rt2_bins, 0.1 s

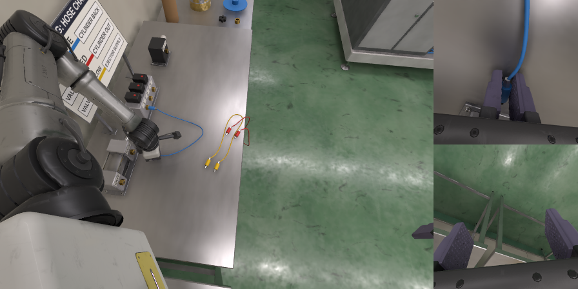R 587 -217 285, 0 0 -100, 0 -100 0, 94. L 157 452 23, -5 2 -100, -33 -94 0, 14. Base. Head 58 64. Camera 193 52 769, 23 37 -90, 85 -53 0

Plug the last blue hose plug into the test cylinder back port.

0 128 128 128 128 128 128 0 127 128 138 128 128 115 254 128 128 128 128 128
